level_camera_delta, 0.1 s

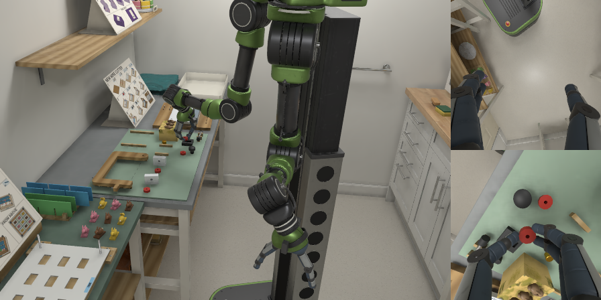R -166 876 1823, -3 100 -1, -77 -3 -63, 19, tips 0 -18 144, 12 18 146, -12 18 147. L 177 784 833, -1 100 7, 89 4 -46, 126, tips 0 75 145, 12 -74 147, -12 -74 147. Base. Camera 949, 1 46 89, 100 -3 0

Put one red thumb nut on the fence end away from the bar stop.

R500502503500500500486t500511496i500490497m500491497 L501498504500500500500 B492470500
